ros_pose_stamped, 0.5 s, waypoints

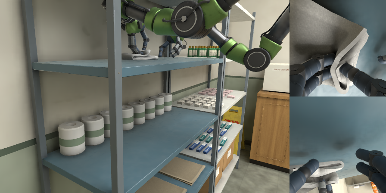R 628 -59 1269, 4 70 -72, -98 17 11, 56, tips 0 -38 146, 12 36 146, -12 36 146. L 699 48 1279, -5 -36 -93, -26 -90 36, 3, tips 0 9 144, 12 -10 146, -12 -11 145. Camera 137 831 1281, 56 -80 -21, -82 -57 1
right_pose: {position: {x: 0.6285, y: -0.0586, z: 1.2692}, orientation: {x: -0.579, y: 0.723, z: 0.278, w: 0.253}}
right_gripper: {position: 0.0563}
right_thumb: {thumb_x: 0.0000, thumb_y: -0.0376, thumb_z: 0.1456}
right_index: {index_x: 0.0115, index_y: 0.0356, index_z: 0.1462}
right_middle: {middle_x: -0.0115, middle_y: 0.0359, middle_z: 0.1464}
left_pose: {position: {x: 0.6991, y: 0.0478, z: 1.2787}, orientation: {x: 0.974, y: -0.134, z: 0.000, w: 0.184}}
left_gripper: {position: 0.0029}
left_thumb: {thumb_x: 0.0000, thumb_y: 0.0094, thumb_z: 0.1442}
left_index: {index_x: 0.0115, index_y: -0.0102, index_z: 0.1461}
left_middle: {middle_x: -0.0115, middle_y: -0.0109, middle_z: 0.1453}

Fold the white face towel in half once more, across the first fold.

right_pose: {position: {x: 0.6436, y: -0.0428, z: 1.2785}, orientation: {x: -0.533, y: 0.761, z: 0.258, w: 0.265}}
right_gripper: {position: 0.0612}
right_thumb: {thumb_x: 0.0000, thumb_y: -0.0396, thumb_z: 0.1456}
right_index: {index_x: 0.0115, index_y: 0.0386, index_z: 0.1462}
right_middle: {middle_x: -0.0115, middle_y: 0.0389, middle_z: 0.1464}
left_pose: {position: {x: 0.6995, y: 0.0479, z: 1.2891}, orientation: {x: 0.974, y: -0.134, z: 0.000, w: 0.184}}
left_gripper: {position: 0.0000}
left_thumb: {thumb_x: 0.0000, thumb_y: -0.0115, thumb_z: 0.1330}
left_index: {index_x: 0.0115, index_y: 0.0078, index_z: 0.1380}
left_middle: {middle_x: -0.0115, middle_y: 0.0054, middle_z: 0.1383}
